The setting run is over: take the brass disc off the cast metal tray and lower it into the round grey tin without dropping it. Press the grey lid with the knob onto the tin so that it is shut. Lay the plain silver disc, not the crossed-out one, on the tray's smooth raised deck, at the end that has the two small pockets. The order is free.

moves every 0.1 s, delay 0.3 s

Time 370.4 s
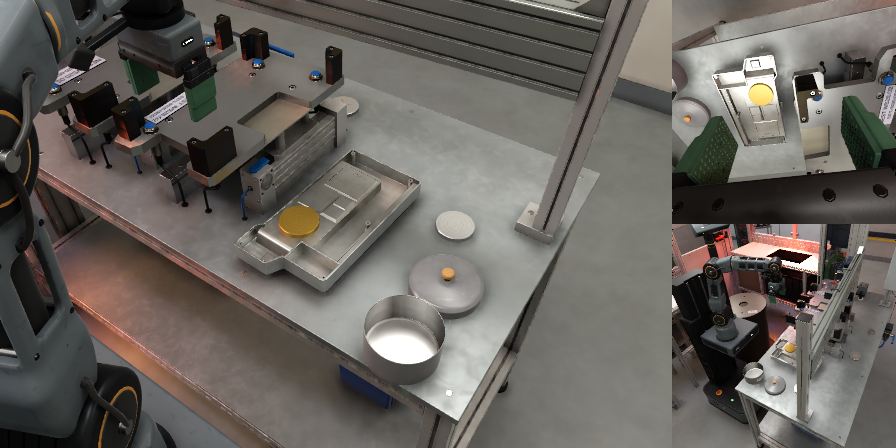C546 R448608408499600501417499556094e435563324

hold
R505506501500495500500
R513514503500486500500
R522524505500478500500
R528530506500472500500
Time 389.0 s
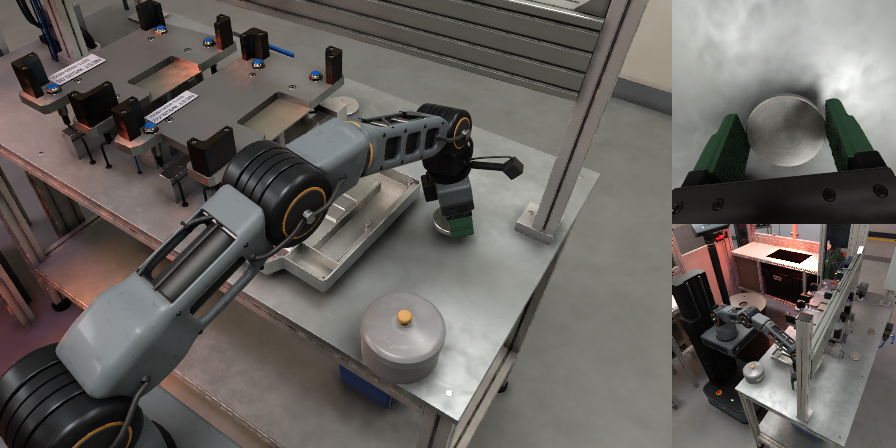C546 R553680429527596500502499400069e483611369

R445493494500514501500
R445498494499514501500
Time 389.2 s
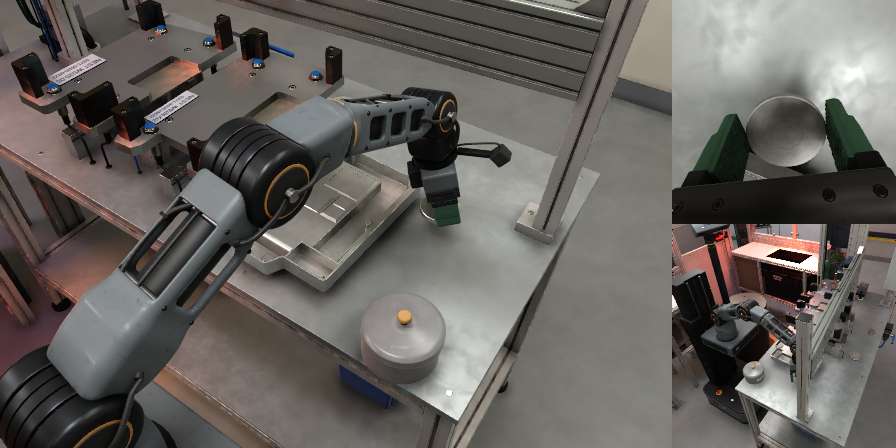C546 R545673428528596498497499400069e478602367

R444500495499514501500
R444501495500514500500
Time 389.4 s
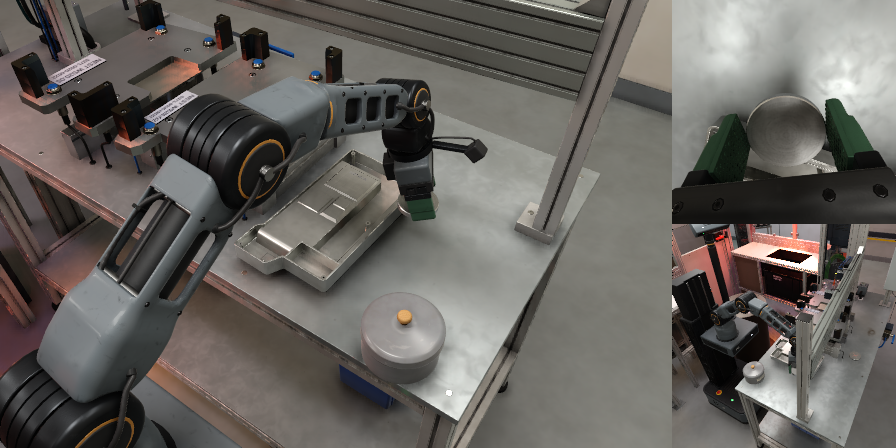C546 R534670427528596496487500401069e472594365

R445500494500514500500
R446500494500513500500
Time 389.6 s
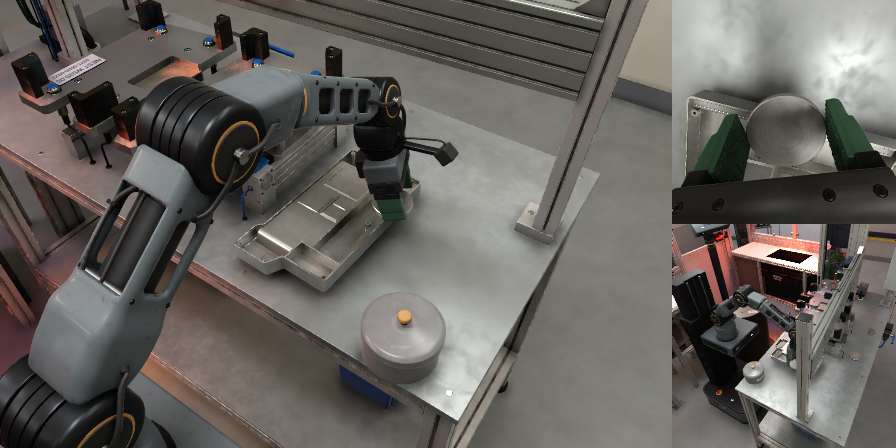C546 R523669425527596493477499403069e466588364

R447501494500513501500
R455504495500511501500
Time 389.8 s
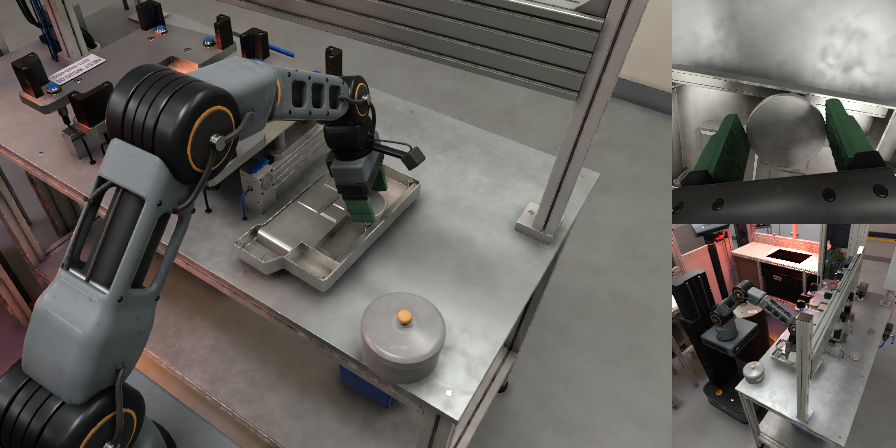C546 R512669424526596491468499405069e461584363

R468509497500507501500
R482510499
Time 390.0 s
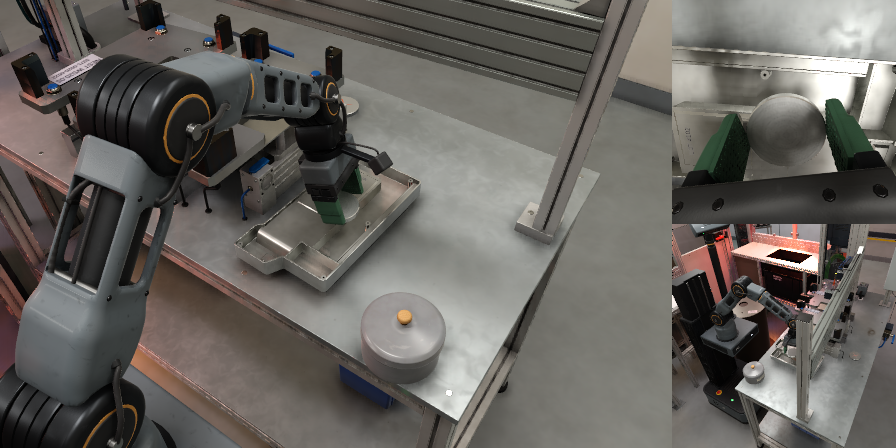C546 R500669422525596488459500409069e456581361

R493506499500501500500
hold
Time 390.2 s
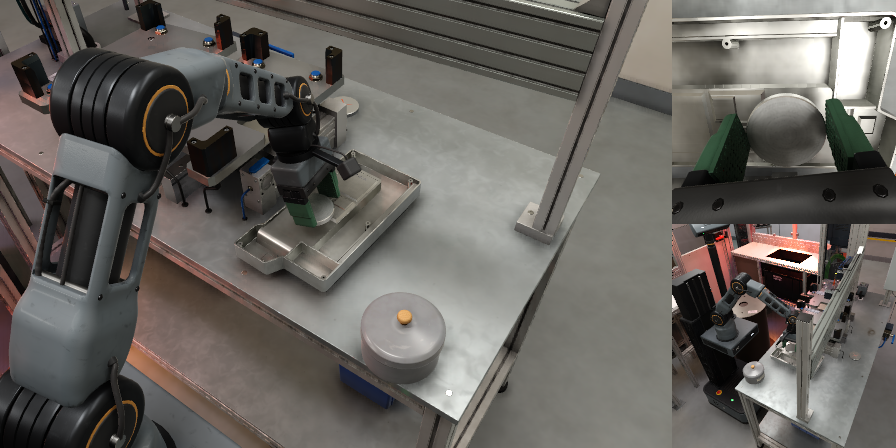C546 R491670421524596486452500412069e452579360

hold
hold
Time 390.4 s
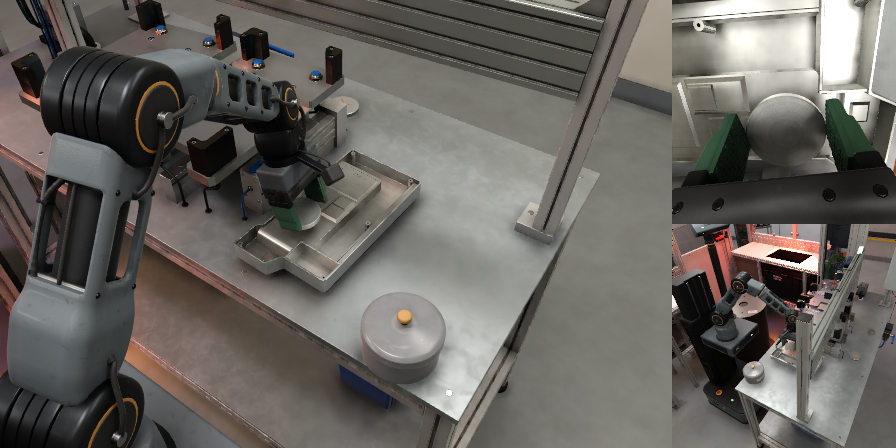C546 R486672421523596486450499414069e450579361

R500504501
R500509501
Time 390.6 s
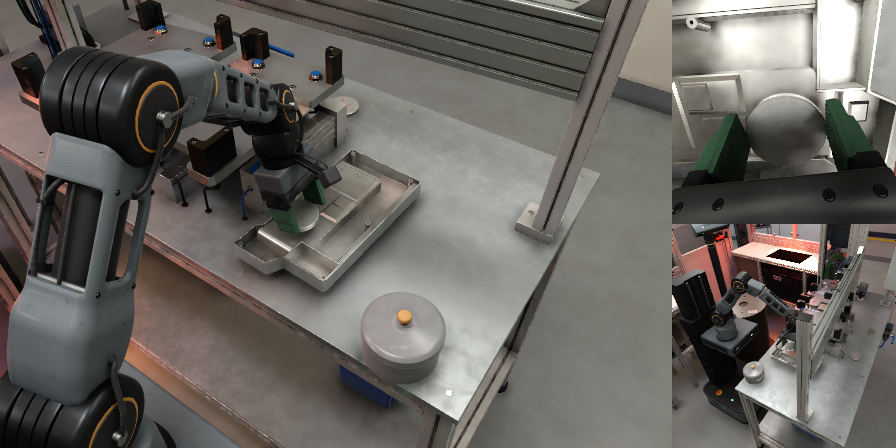C546 R486673420523596486449499414069e450579361

R500512501
R500511500
hold
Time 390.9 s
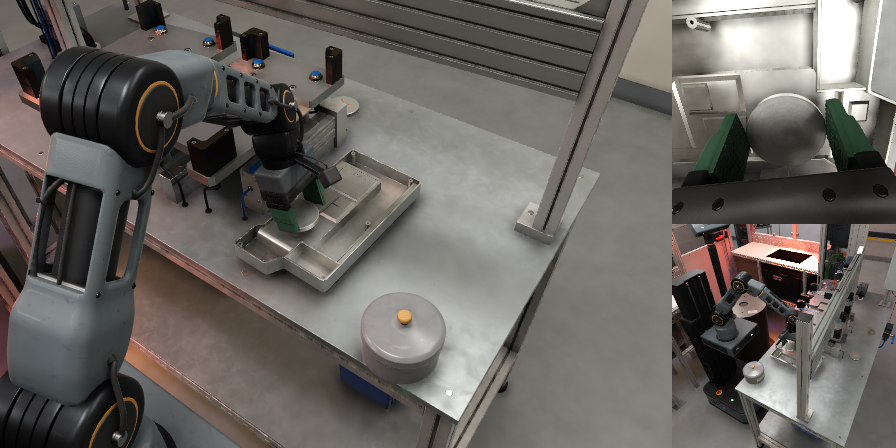C546 R486673420523596486449499414069e450579361

R500503500
hold
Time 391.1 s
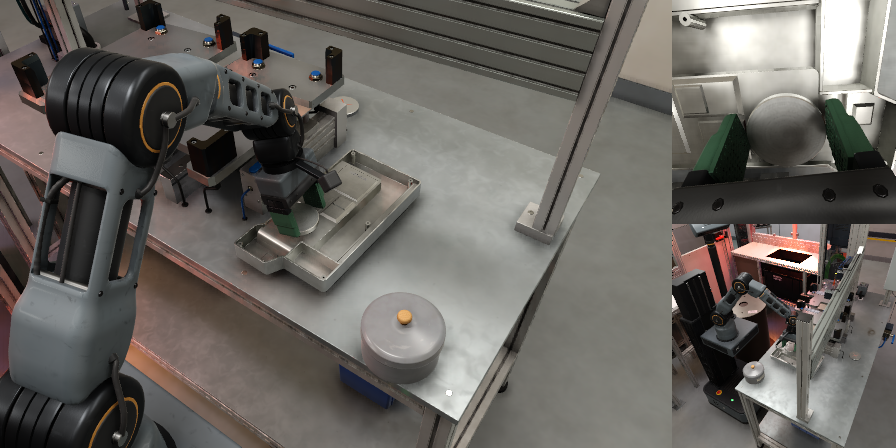C546 R486676421523596486449499414069e451580362

hold
R500502500500501500514
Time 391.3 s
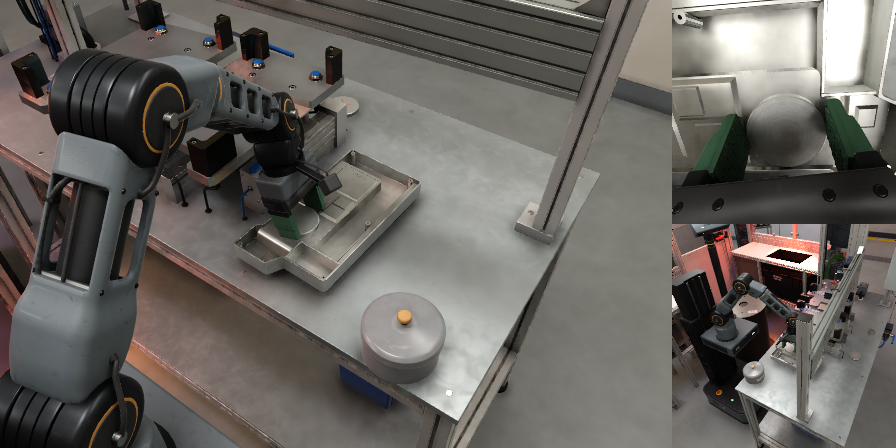C546 R486677421523596486449499414069e451581363

R500501500500501500511
R500500500500500500500
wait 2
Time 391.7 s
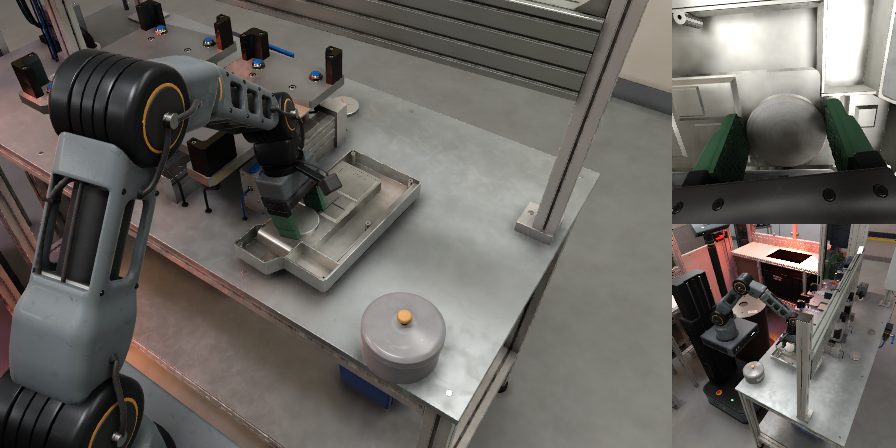C546 R486677421523596485449499414069e451581363

hold
hold
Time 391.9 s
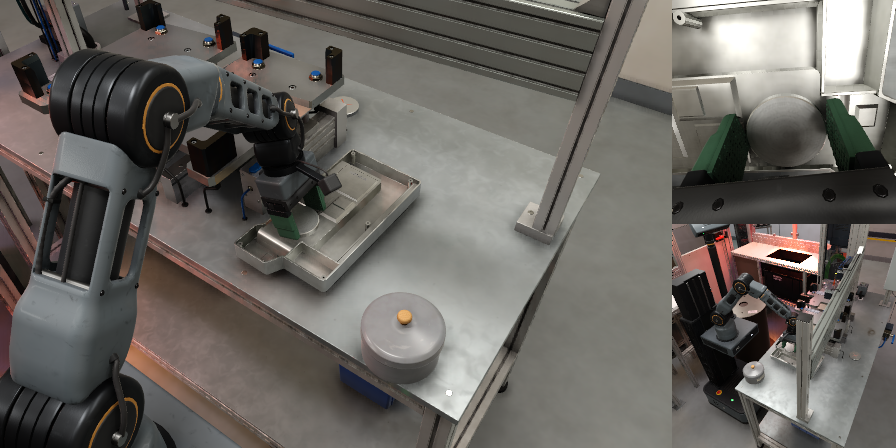C546 R486677421523596485449499414075e451581363

R500498500
R500489499
R499478498
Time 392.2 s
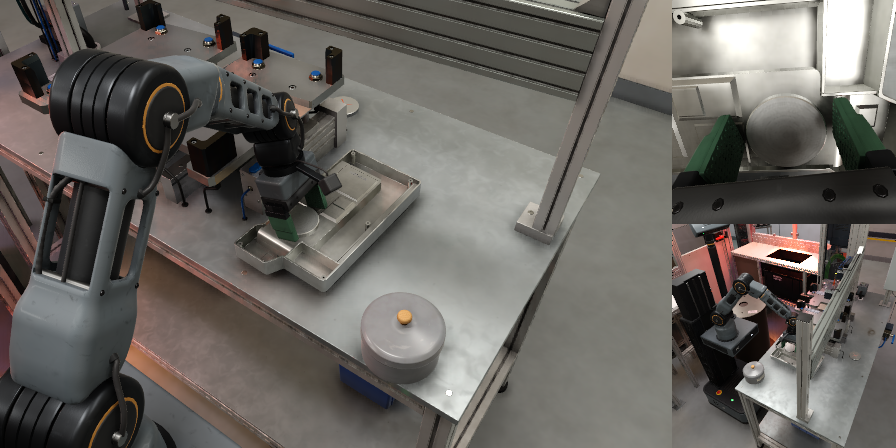C546 R486677421523596485449499414080e451581363

R496467493
R493461486
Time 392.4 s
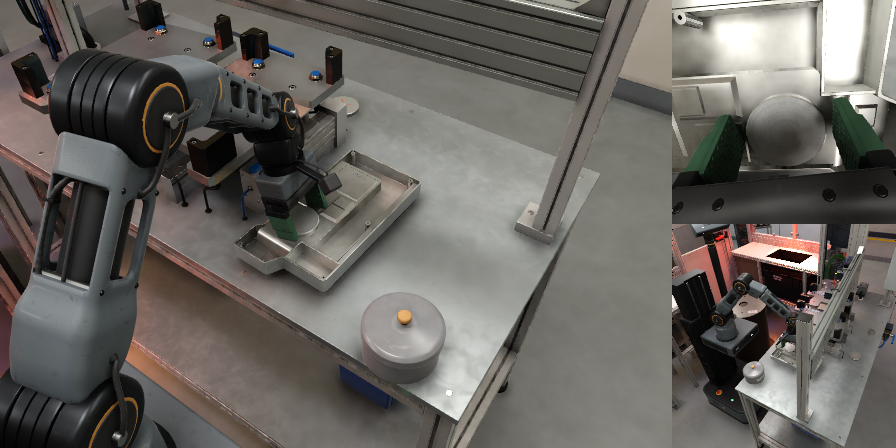C546 R486676421523596485449499414080e451580363

R489462478
R486468473
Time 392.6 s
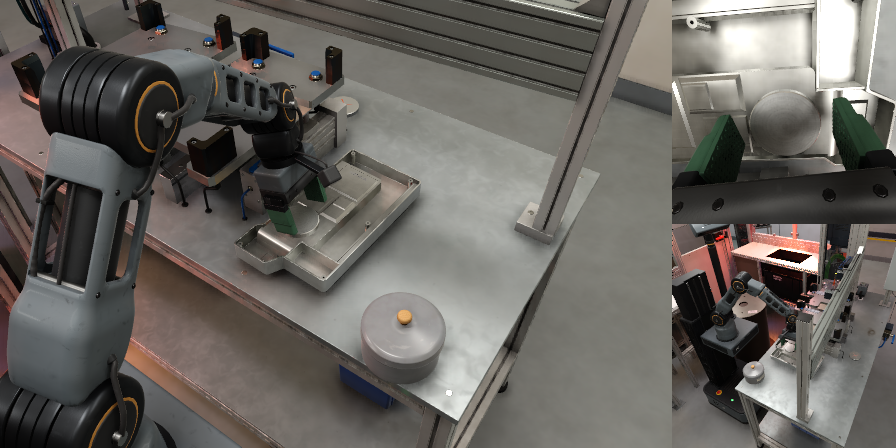C546 R486671420523596486449499414080e450579361

R488477476
R491484482
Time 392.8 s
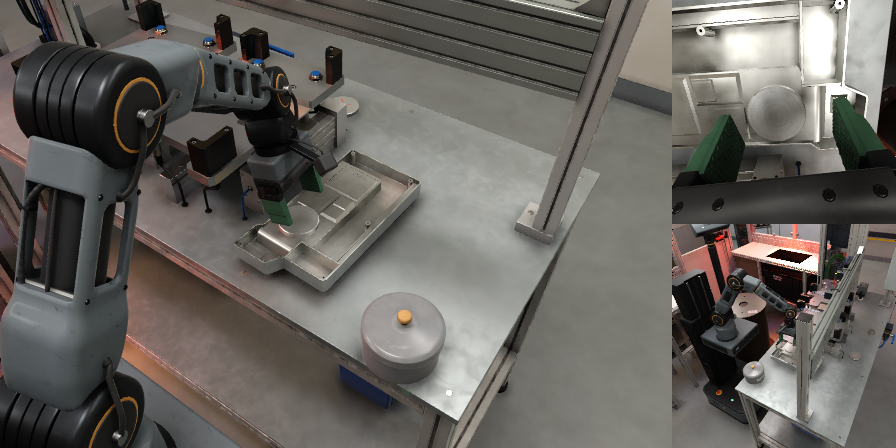C546 R484662416523596486449499414080e448575355

R495492490
hold
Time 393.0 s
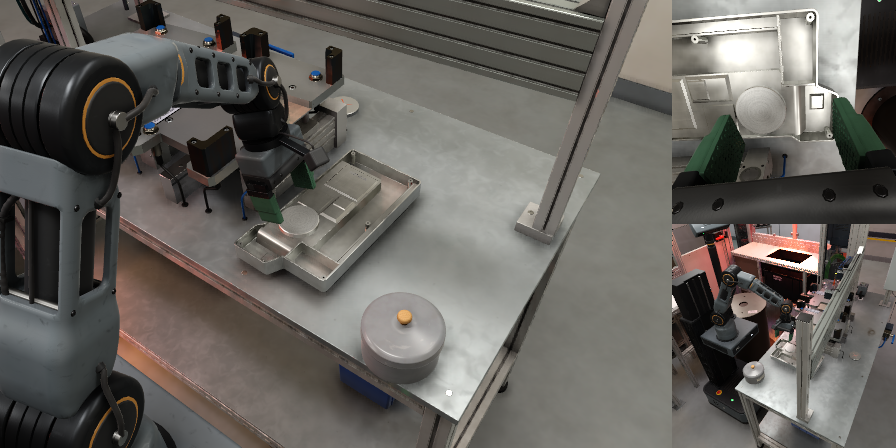C546 R481656411523596486449500414080e445570348

R500500500
hold
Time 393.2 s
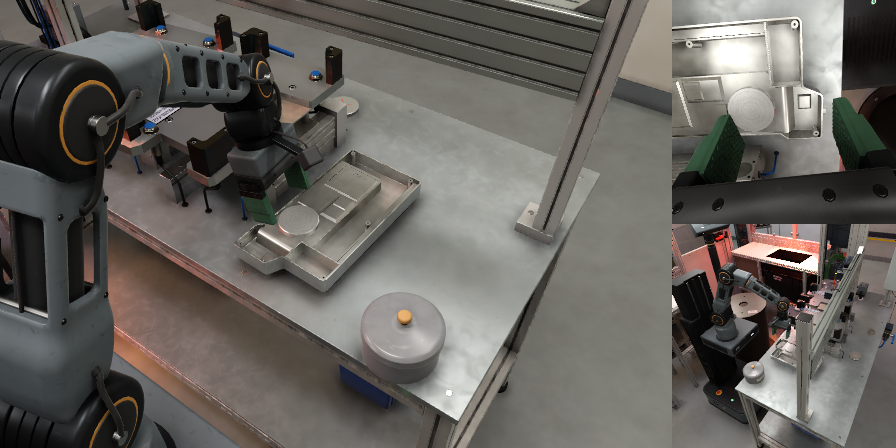C546 R480653407523596486449499414080e444568344

hold
hold
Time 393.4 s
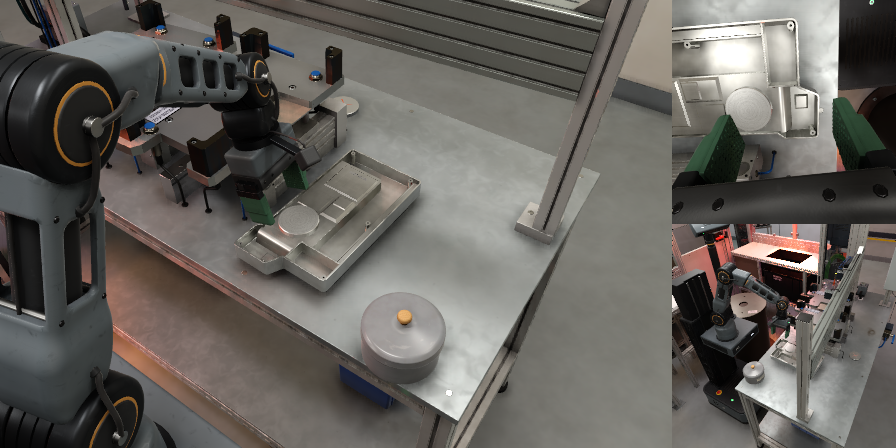C546 R479653407523596486449499414080e443568342

hold
hold
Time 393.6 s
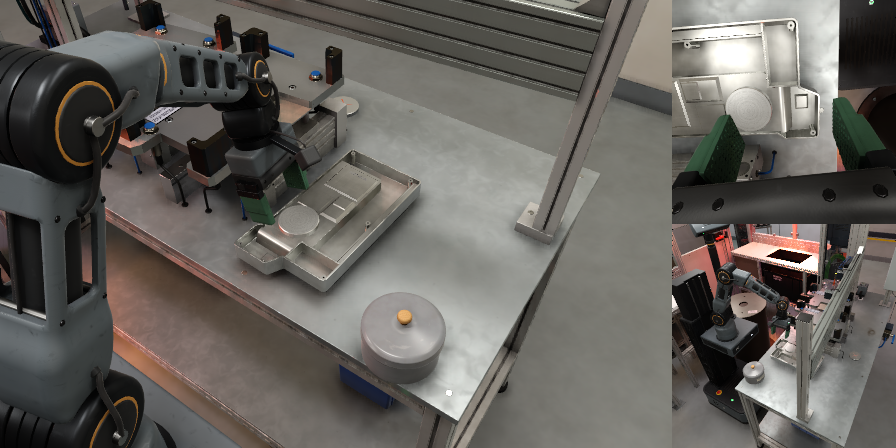C546 R479653407523596486449499414080e443568343

hold
hold
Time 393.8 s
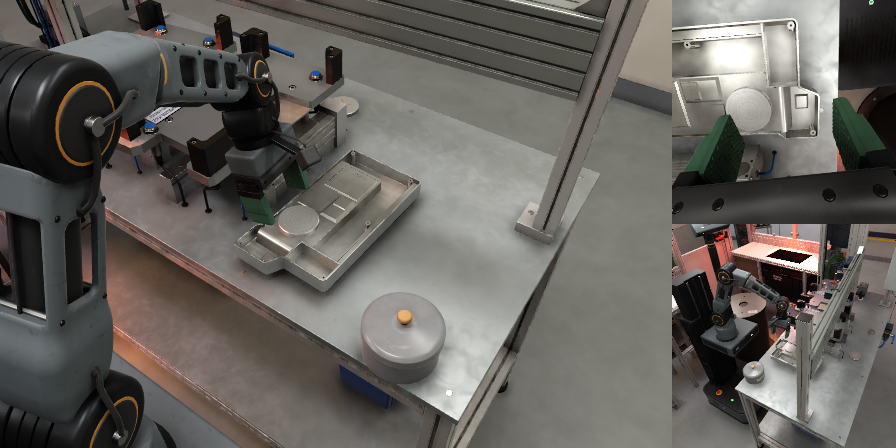C546 R479653407523596485449499414080e443568343

hold
hold
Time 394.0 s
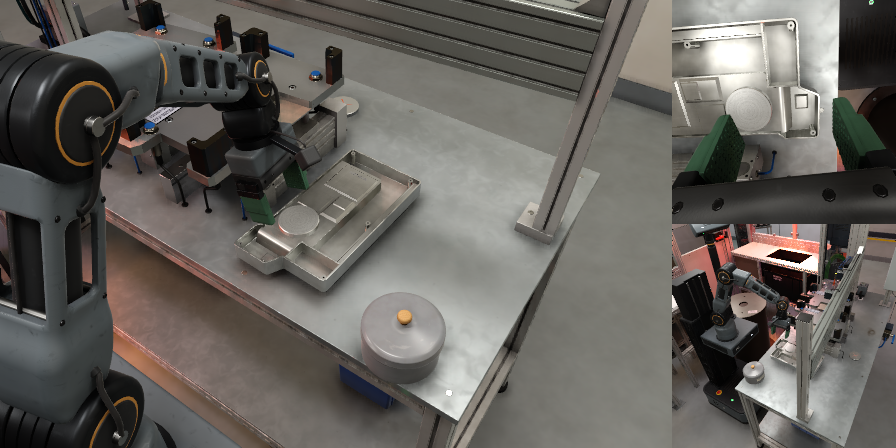C546 R479653407523596485449499414080e443568343

hold
hold
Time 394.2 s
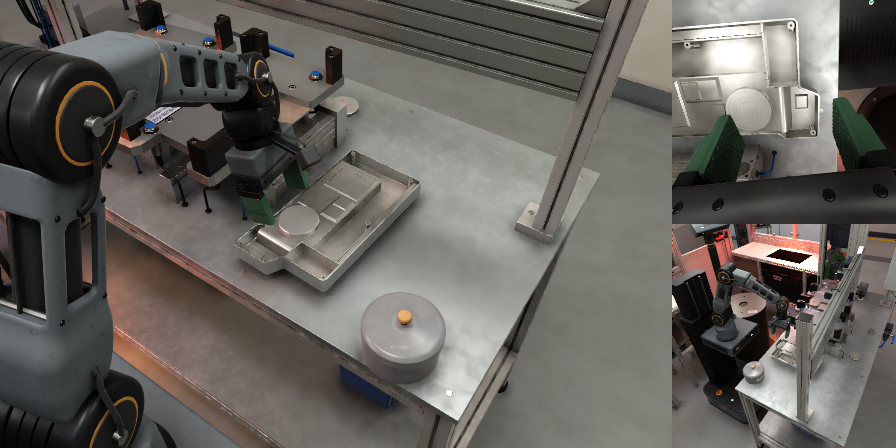C546 R479653407523596485449499414080e443568343

done
